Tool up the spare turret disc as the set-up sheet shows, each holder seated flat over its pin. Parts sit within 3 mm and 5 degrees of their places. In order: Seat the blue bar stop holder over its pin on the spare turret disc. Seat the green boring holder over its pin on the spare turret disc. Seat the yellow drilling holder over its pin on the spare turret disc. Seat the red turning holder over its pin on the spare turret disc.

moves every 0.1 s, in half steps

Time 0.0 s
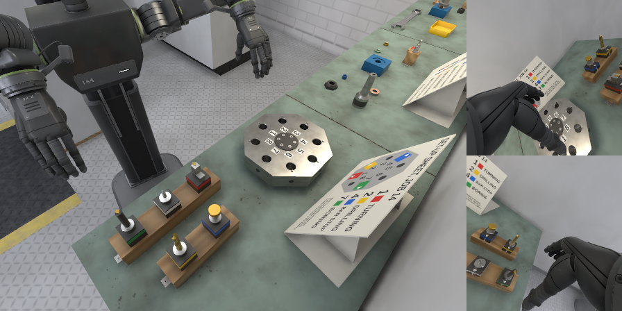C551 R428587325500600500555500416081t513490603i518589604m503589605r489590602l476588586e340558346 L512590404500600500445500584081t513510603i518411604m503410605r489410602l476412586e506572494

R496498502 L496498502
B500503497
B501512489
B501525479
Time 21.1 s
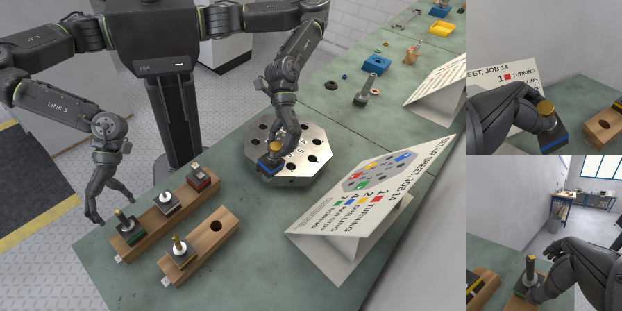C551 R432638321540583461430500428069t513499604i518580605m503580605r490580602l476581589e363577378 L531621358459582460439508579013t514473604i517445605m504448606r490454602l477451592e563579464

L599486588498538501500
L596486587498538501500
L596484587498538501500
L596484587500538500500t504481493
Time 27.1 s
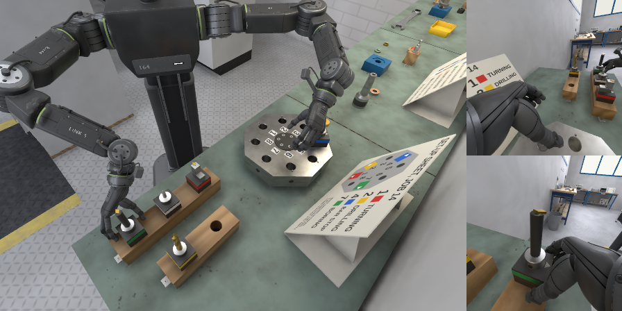C551 R433658319540583461430501429069t513499604i518580605m503580605r490580602l476581589e369589375 L542628374443582496501506600069t512502605i517420605m503420605r490419603l478421590e565586473

L387508438e492474425
L386510436502498499500e486470414
L386510436e480474408
L386510436
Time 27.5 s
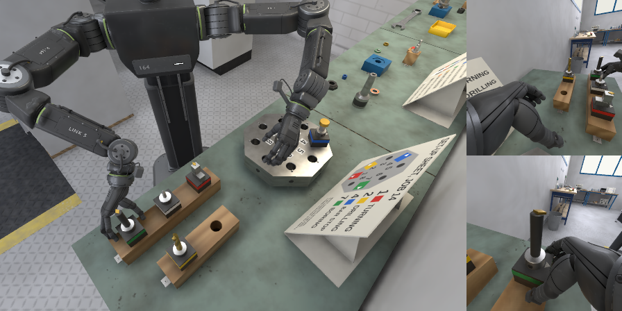C551 R433658319540583461430501429069t513499604i518580605m503580605r490580602l476581589e369588375 L523629362444583497500504600069t512502605i517420605m503420605r490419603l478421590e563581459

L386510436500500500500
L386508436
L388508435501500502500
L386508436e434462394
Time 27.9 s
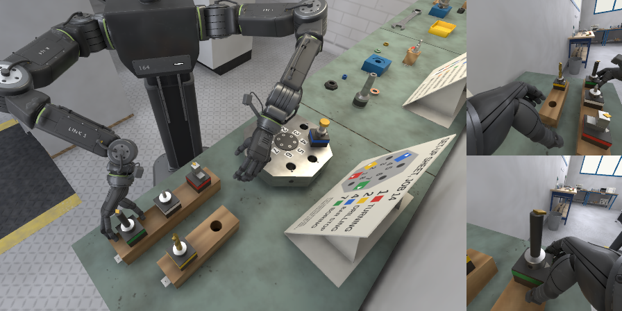C551 R433658319540583461430501429069t513499604i518580605m503580605r490580602l476581589e369588375 L503631350444583498501503600069t512502605i517420605m503420605r490419603l478421590e556576442

L389510437502498499500e424462396
L389508437e414464399
L389508437e408474404
L388510435e404488409
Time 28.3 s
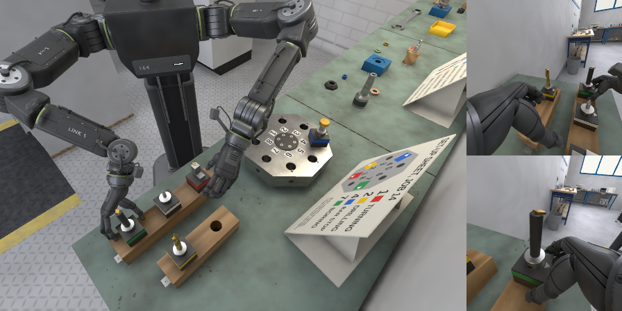C551 R433658319540583461430501429069t513499604i518580605m503580605r490580602l476581589e369588375 L483633339444583499500502600069t512502605i517420605m503420605r490419603l478421590e542569424

L388510435500498500500e401498417
L388510435e398508423
L391508436502498499500e396520429
L393508439e403536438
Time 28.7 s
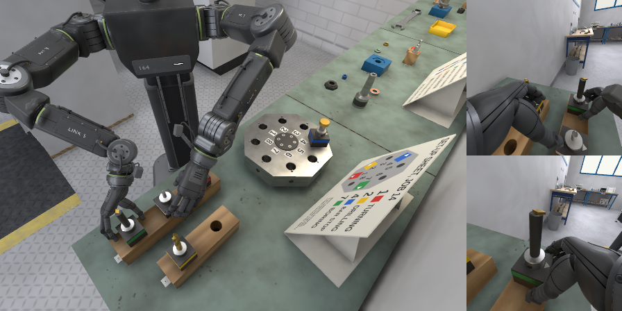C551 R433658319540583461430501429069t513499604i518580605m503580605r490580602l476581589e369588375 L463635327444583500500500600069t512502605i517420605m503420605r490419603l478421590e524570410

R499498503 L399508443e414556446
L419506455e433558459
L444504467e448548471
L470502482e466526484
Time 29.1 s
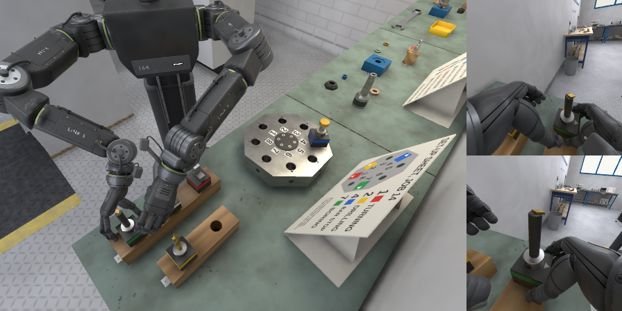C551 R433658319541583461430501429069t513499604i518580605m503580605r490580602l476581589e369588375 L448636318445583500500500600069t513502605i517420605m503420605r490419603l478421590e512578402

hold
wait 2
L500498504500500500500
hold
Rt500506500i500493500m500495500r500495500l501498501
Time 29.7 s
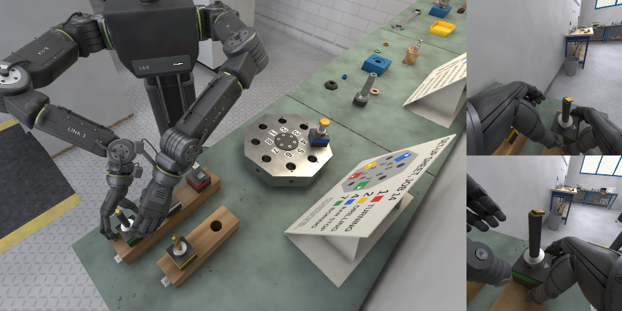C551 R433658319541583461430501429069t513499604i518580605m503580605r490580602l476581589e369588375 L446636317444583500500500600069t513502605i517420605m503420605r490419603l478421590e510579402

hold
Rt500506500i500494500m500495500r500495500l500498501
Rt500506500i500494500m500495500r500495500l500496502
Rt500506500i500494500m500495500r500495500l500496502
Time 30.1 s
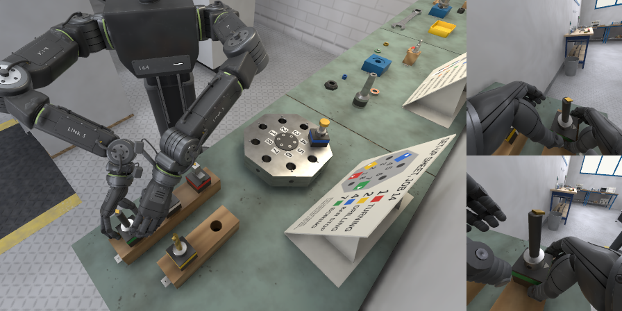C551 R433658319541583461430501429055t513506604i518572605m503574605r490574602l477578590e369588375 L446636317444583500500500600069t513502605i517420605m503420605r490419603l478421590e510579402

Rt500505500i500494500m500495500r500495500l500496501
Rt500499500i500499500m500495500r500495500l500495501
Rt500499500m500495500r500495500l500496500
R499498503500496500500t500502500m499500500r500495500l500497499
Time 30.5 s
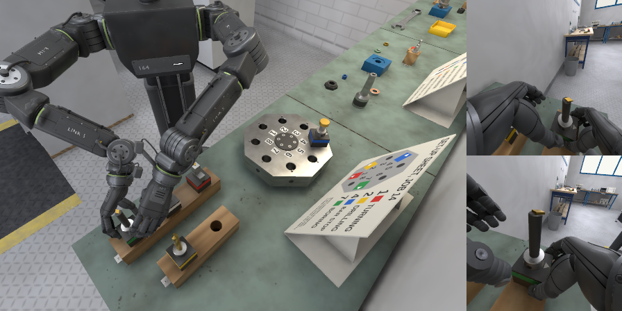C551 R433658319540583461430501429051t513506604i518569605m504569605r490568602l477570593e369588375 L446636317444583500500500600069t513502605i517420605m503420605r490419603l478421590e510579402

R499496503498490501500t501519498i500491499m500497499r500496500l499496499
R498494501498480501500t502534493i500483498m500493498e476510506 Le499508498
R496492497500470500500t503543487i499477496m501489498
R495492496500464500500t503541487m501489498
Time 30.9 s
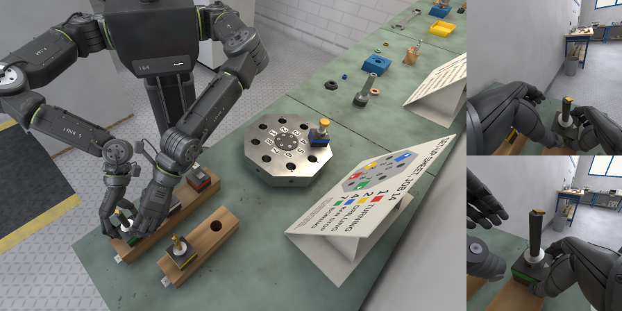C551 R433658319544583465437500422046t513510604i518569605m503569605r489565602l476566592e365589376 L446636317444583500500500600069t513502605i517420605m503420605r490419603l478421590e510579402

R494492494500460500500t503541486i500474494m500486497r500496500l500498500 L499500503
R496492493500458500500i500474494r501493499
R496492493499458498500
R499492494499458498500r501493498
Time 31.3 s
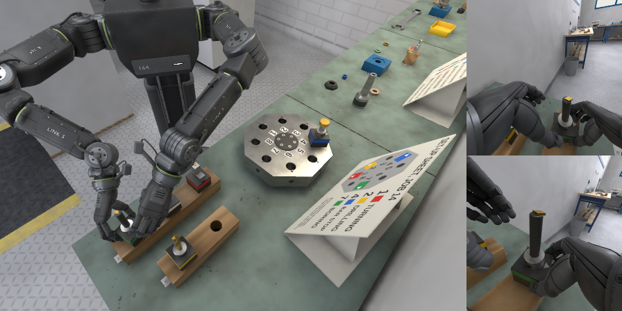C551 R432658318551583478458501409046t513510605i517568605m503568605r489565603l476564592e358589378 L446637317444583500500500600069t513502605i517420605m503420605r490419603l478421590e510580402

R499494494499458498500
R499494494500458500500
R499494494500458500500
R499494494500460500500
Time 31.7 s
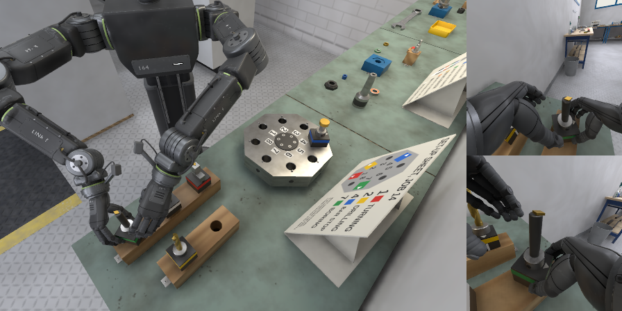C551 R432658317555583491483501401046t513510605i517568605m503568605r489564602l476564592e355588380 L446637317445583500500500600069t513502605i517420605m503420605r490419603l478421590e510580402

R502496495500460500500e504484500
R503498496500462500500
R503500496500468500500e523478492
R501500497500478500500t502542485r501494499
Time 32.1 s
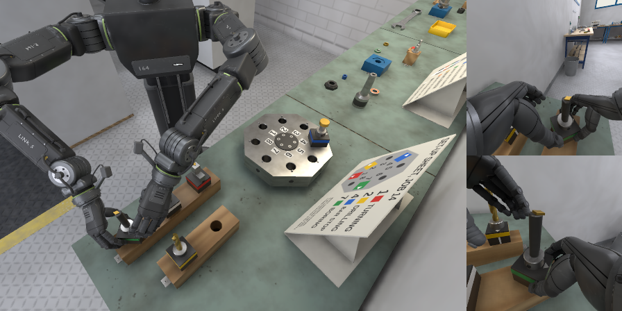C551 R432658316556583504507501400046t514510605i517568605m503568605r489564602l476564592e356584379 L446637317444583500500500600069t513502605i517420605m503420605r490419603l478421590e510580402

hold
R501500502500496500500
hold
hold
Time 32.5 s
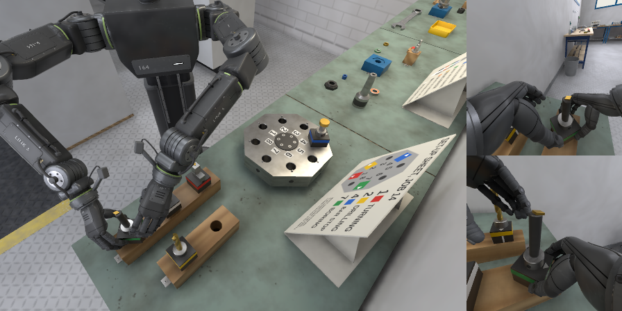C551 R432658315556583507512500401046t514509605i517568605m503568605r489564602l476564592e357583379 L446637317444583500500500600069t513502605i517420605m503420605r490419603l478421590e510580402

L494516501500498500500
L487538500500496500500
Rt501542485i500476494m501488497 L476564502498494501500e472542486
L470578500498492501500e467556486
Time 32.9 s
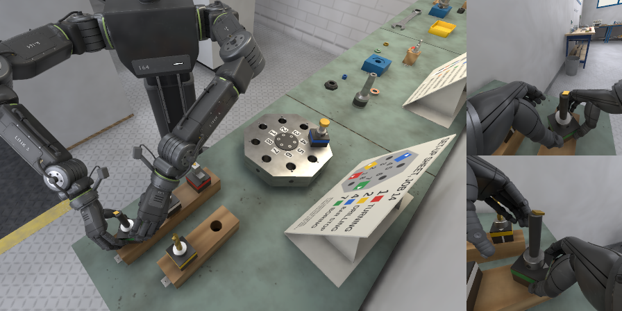C551 R432658315556583507512500401046t514509605i517568605m503568605r489564602l476564592e357583379 L444642316444583499498500600069t513502605i517420605m503420605r490419602l478421590e507582401

L470576503498492501500e472560490
Re508496498 L479564502e476556493
L486550503500496500500e482550496
L495538503
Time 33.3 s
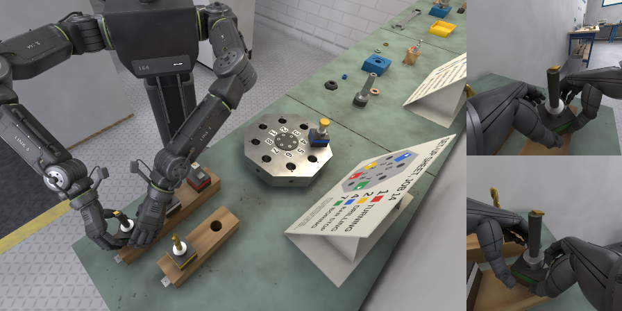C551 R432658315556583507511501401046t513509605i518567605m503568605r489564602l476564592e357583379 L440655316444583496494500600069t513502605i517420605m503420605r490419603l478421590e503592399

L497522504
hold
hold
hold
hold
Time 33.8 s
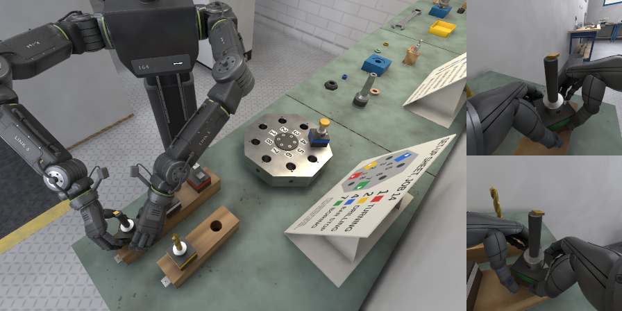C551 R432658315556583507511501401046t513509605i518567605m503568605r490564602l476564592e357583379 L439658316444583496493500600069t513502605i517420605m503420605r490419603l478421590e502595399

hold
L503498505
Rt500542485 L506500506
hold
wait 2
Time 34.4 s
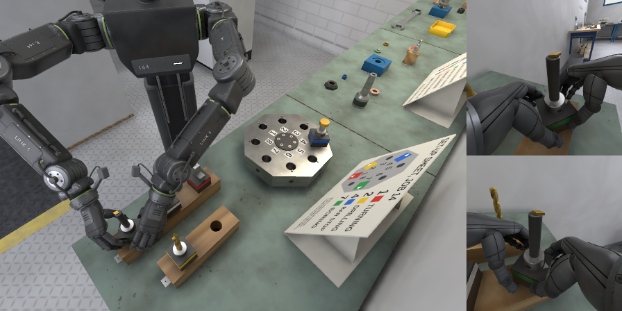C551 R432658315556583507511501401046t513509604i518567605m503568605r490564602l476564592e357583379 L440658316444583496493500600069t513502605i517420605m503420605r490419603l478421590e502594399

R502500504500502500500 L501498506500498500500t500499500i500503500m500502500r500501500l499503501
L499496507t500496500i500505500m500505500r500504500l499506501e502506499
R502500504500504500500 L499496507501498502500i500505500
Lt500496500i500505500m500505500r500504500l500503500
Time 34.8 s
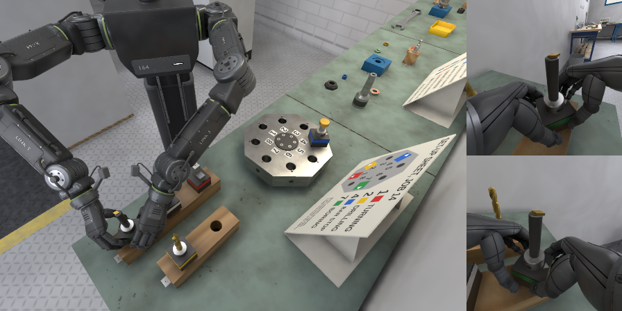C551 R432658315556583506509501400046t512509604i518567605m503568605r490565602l476564592e357583379 L440658316444583496492500600061t513498605i517425605m503424605r490423602l477430593e503594399

Lt500496500i500505500m500505500r500504500l500500499
Lt500496500i500505500m500505500r500504500l499499499
Lt500496500i500505500m500505500r500504500l499498498
Lt500496500i501500500m500505500r500504500l499497498
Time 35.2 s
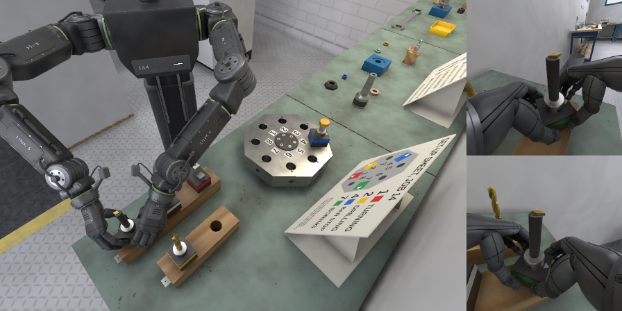C551 R432658315556583506509501400046t512509604i518567605m503568605r490565602l476564592e357584379 L440658316444583496492500600052t513494605i517429605m503429606r490428602l477431593e503595399

Lt500496500m500500499r500505500l500497498
L500498504t500496500m500499500r500505500l500494499
Lt500496500r500505500
Lt500493500i499505500m500503500l500501500
Rt503542485r500494499 Lt501477496i499513499m500508499l500502501
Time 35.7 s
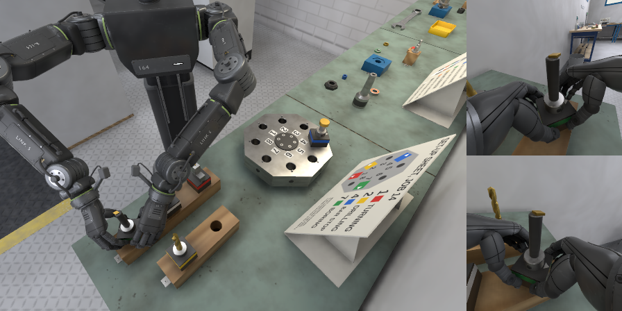C551 R432658315556583506509501400046t512509604i518568605m503568605r490565602l476564592e357584379 L440658316444583496492500600050t513491605i518429605m503429606r490433603l477426592e503595399

Lt503463489i499521497m500511498l500503501
R501496502 L500496504t504460486i500522496m500512497
R501494502e496506502 L500492504t504459485i500524495m500514497r500502500l500501500e504504503
R501486502e494504501 L502484504r500507499e506502499
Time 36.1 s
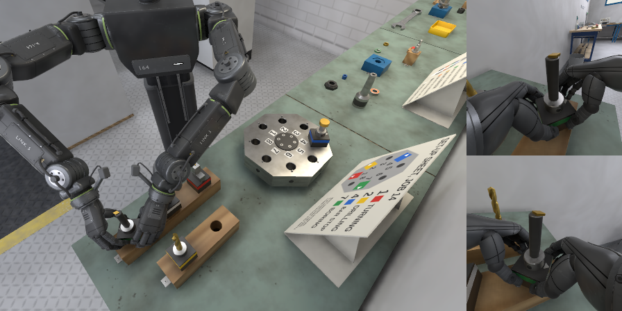C551 R432658315556583506509501400046t512509604i518567605m503568605r489565602l476564592e356584379 L440658317444583496492500600046t512488605i518430605m503430605r490433603l477429592e503595399

R500478504 L502476504
R500466504 L502464504i499524495
R500456504497500499500e491488505 L500456504
R502464504 L501462506
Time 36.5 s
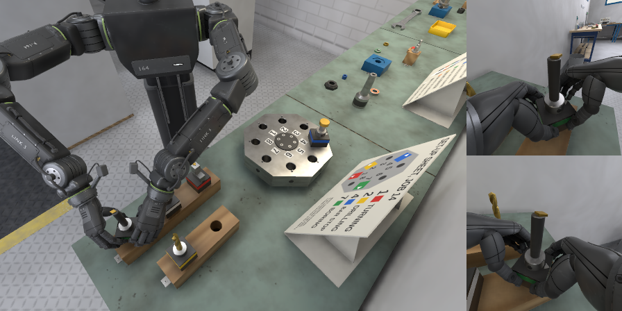C551 R432654315556583506509502400046t511510604i518568605m503568605r489565602l476564592e354583380 L439654316444583496492499600046t512489605i517431605m503430605r489434603l477428592e505593400

hold
R500488504
hold
Rt505542485
R502490504 L503490505
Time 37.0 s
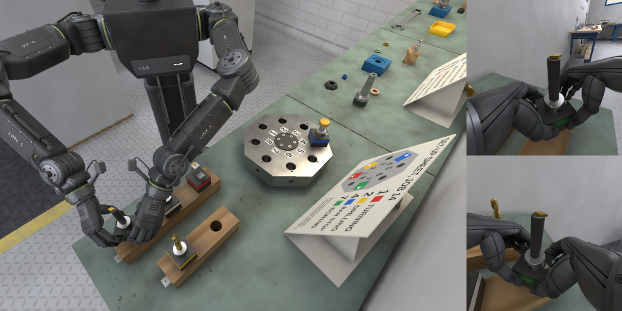C551 R432652315556583506509501400046t511510604i518568605m503568605r489565602l476564592e353583381 L439652316444583496492499600046t512489605i517431605m503430605r489434603l477428592e505591400

R502474504e500498500 L503474505
R502454504e492488506 L503452505
R501426506e485480510 L501424506
R501402506e482478512 L502402508
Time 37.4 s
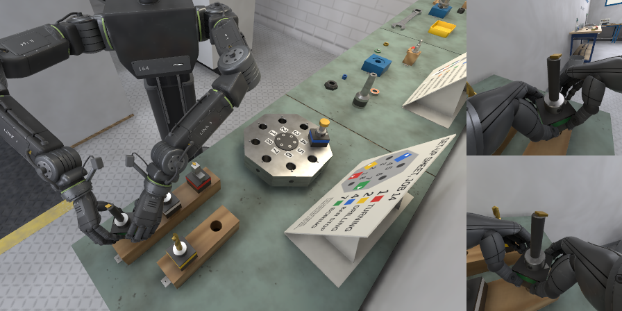C551 R432646315556583506509501400046t511510604i518568605m503568605r489565602l476564592e352581382 L439646316444583496492499600046t512489605i517431605m503430605r489434603l477428592e506588400

R501384506e484468513 L504378507
R503372510e488456516 L507372512
R517372518500496500500e499452512 L520372521498496501500
R537384530500492500500e512456505 L539384534498492501500
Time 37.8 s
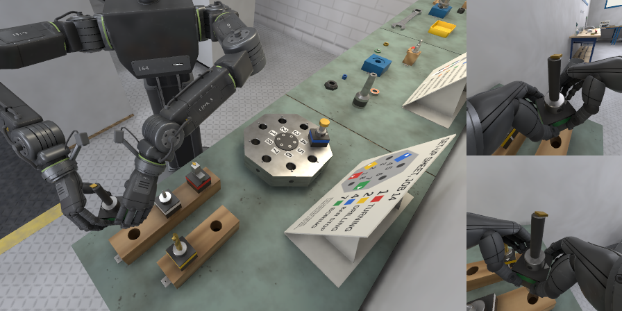C551 R433626316556583506509501400046t511510604i518568605m503568605r489565602l476564592e349574385 L440625317444583495492500600046t512489605i517430605m503430605r489434603l477428592e510577402

R566418546500486500500e527468495 L565418554500486500500
R587454560498482501500t506542485i499476494e541474487 L589454568500482500500
R600488569498478501500e550486480 L601488578500480500500
R606504570500478500500e557494476 L604506580501478502500
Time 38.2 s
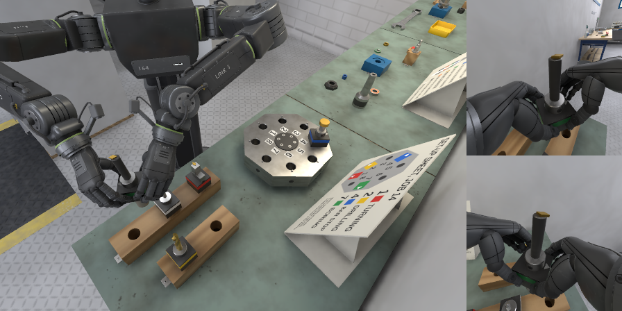C551 R446616325554583511519501402046t512510604i518568605m503568605r489565602l476564592e354568384 L454616327445583489481501598046t512489605i517431605m503430605r489434603l477428592e523565411

R604514571500478500500e565498474 L604514580501478502500
R604518571500478500500e568502475 L602518581501478502500
R604518571499478498500e574504476 L602520581502478499500
R604518571500478500500e579504478 L601520582502478499500
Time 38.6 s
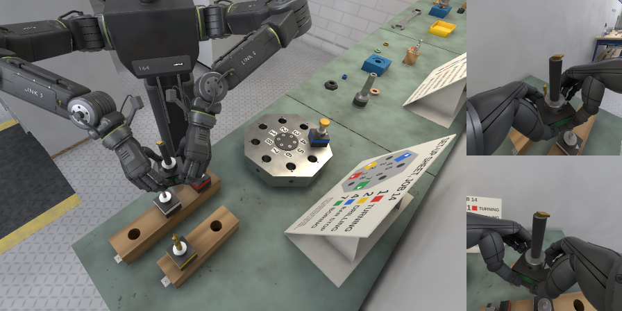C551 R465619337552583519533501405046t512510604i517568605m503568605r489565602l476564592e365568379 L472619340446582481468501595046t512489605i517430605m503430605r489434603l477428592e539564424

R604518571500478500500e583506481 L601520582502478499500
R602518572500478500500e584512482 L601520582500478500500
R601518571499478498500e587516485 L600520580500478500500
R601518571499478498500e590516490 L597518580500478500500
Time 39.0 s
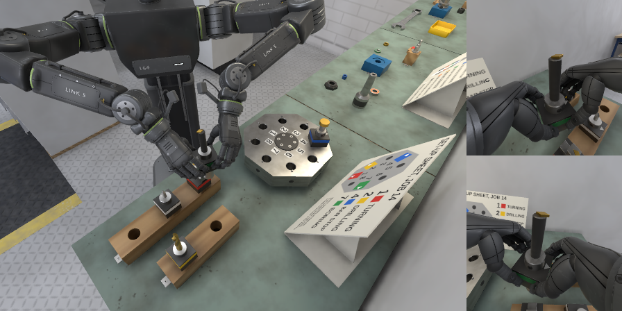C551 R484623349549583526546501411046t512510604i517568605m503568605r489565602l476564592e380569376 L491623353449582474455501589046t512489605i517430605m503430605r489434603l477428592e553568439

R600518569500478500500e595518495 L597518580503478501500
R600518569500478500500e596522501 L596518578503478501500e551560604
R600518569502478499500e598526504 L596518578502478499500e542566609
R600516569499478498500e598530509 L596518578502478499500
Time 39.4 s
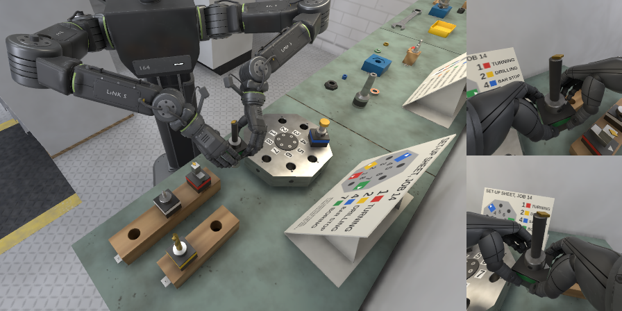C551 R503628361544583533558501419046t512510604i517568605m503568605r489564602l476564592e397572376 L509627366453582467443500582046t512488605i517430605m503430606r489434603l477428592e562578459

R600516569499480498500e599534515 L594518579500478500500
R598516568499480498500e595552517 L591518576500480500500
R588520562499482498500e586568517 L582520569500480500500
R576522552499484498500e571576519 L571524560502484499500
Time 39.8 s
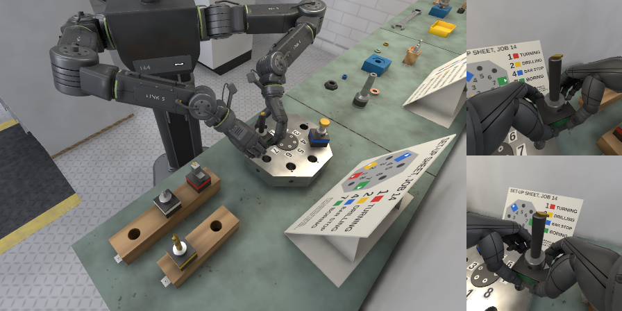C551 R521632373539583538568501427046t512509604i517568605m503568605r489564602l476564592e413580379 L526631379458582461432500574046t512488605i517430605m503430606r489434603l477428592e565589480

R548530535499490498500t507542485e550576514 L547530541502488499500
R524532519501494497500e528566510 L524532523e497516524
R506522506e516542505 L506522511
Re508520502
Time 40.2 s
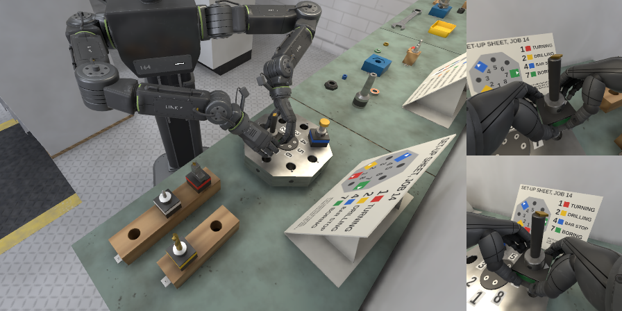C551 R528638378538583541572501431046t513509604i517567605m503568605r489564602l476564592e419592381 L533637384460582460429499570046t512488605i517430605m503430606r489434603l477428592e564593487

Lt503460485r501507498
hold
hold
R493500499496502500500 L494502501496500500500
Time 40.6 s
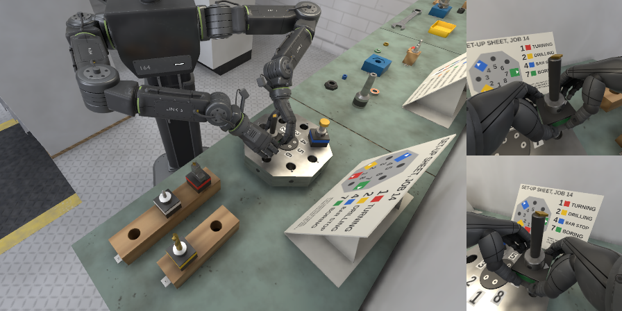C551 R528638378538583541572501431046t513509604i517567605m503568605r489564602l476564592e419592381 L534638384460582460429499570046t512488605i517430605m503430606r489433602l477428592e564593488

R490510498494502501500e498516501 L491514500493500499500
R490518498e503528501 L491522500
R493524499e499534503 L492526502
R496532500e503542505 L495532503
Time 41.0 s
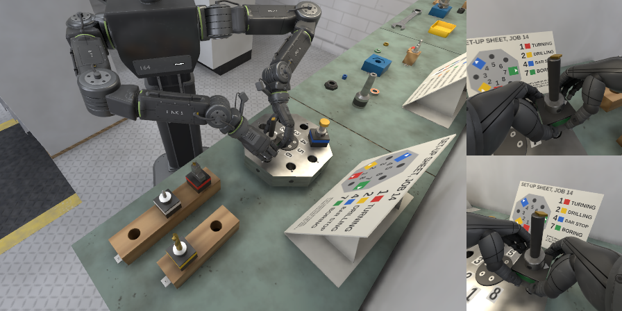C551 R528642378538584538572499431046t513509604i517567605m503568605r489564602l476564592e419596381 L533642384460581457429501570046t512488605i517430605m503430606r489434602l477428592e564593487

R496540500e502554508 L495540503
R496544500e501560511 L495546503
R496542500e502556512 L495542503
R496536500 L495536503e502502478
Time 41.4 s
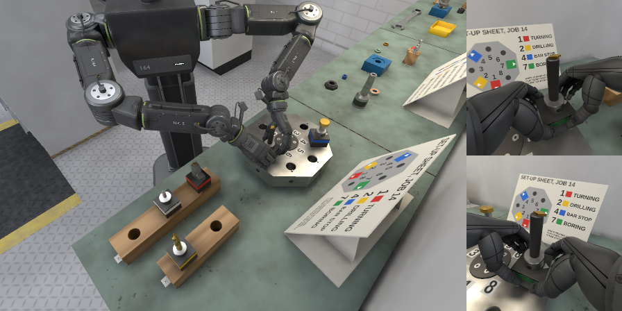C551 R528650377537584539572500431046t513509604i517567605m503568605r489564602l476564592e419606382 L533650383460581457429501570046t512488605i517430605m503430606r489434602l477428592e564593484

R496528500 L495528503e501504481
R496514502t504543485r501495500 Le500504487
L496502505
hold
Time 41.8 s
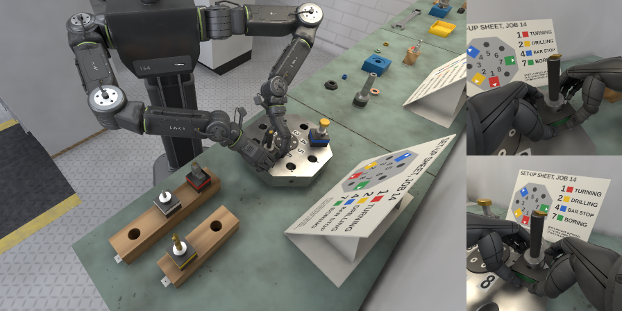C551 R528654377538584538572499431046t513509604i518567605m504568605r490564603l476564592e419609383 L533654383460581457429502570046t512488604i518430605m503430606r489433602l477428592e565593483

hold
R496500502t503533492i499482497m500491499 L496502502t502469491i500519497m501511498r501505499
Rt501512499i499494500m500497500r500498500 L496500502t500489499i500506500m500504500r500502500
R496498502t500499500i500501500m500501500r500501500l500501500 Lt500501500i500499500m500499500r500499500
R498496501t500499500i500501500r500501500l500502500 L496496500i499499500r500498500l500498500
R498490501t500498500i500501500m500501500r500503500l500503500 L496492500t500501500i500499500m500498500r500497500
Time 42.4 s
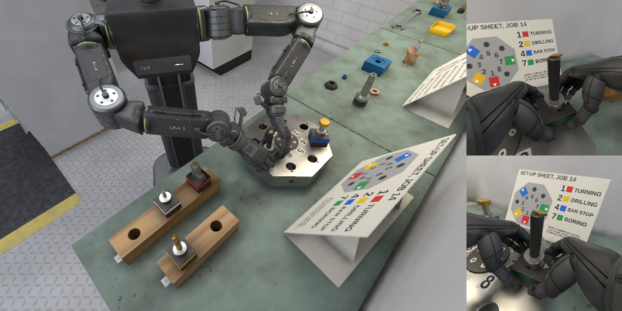C551 R528654377538584538572499431051t513506604i518569605m504569605r490565603l476565592e419609383 L533654384460581457429502570050t512491605i518428605m503428606r490432602l477427592e565593482

R496482502t500498500i500502500m500502500r500503500l500503500 L496484502t500502500i500498500m500498500r500497500l500497499
R489468497t500495499i500505500m500505500r500507500l500507500 L503470510t500506499i500495500m500495500r500494500l500495498
R483454489t500491499i500510500m500511500r500512499l500511498 L509452518t500512499i500490500m500490499r500489500l500493497
R475428479t500490500i500513500m500513500r500514499l500513497 L518426525t500513500i500488500m500488500r500488500l500488495
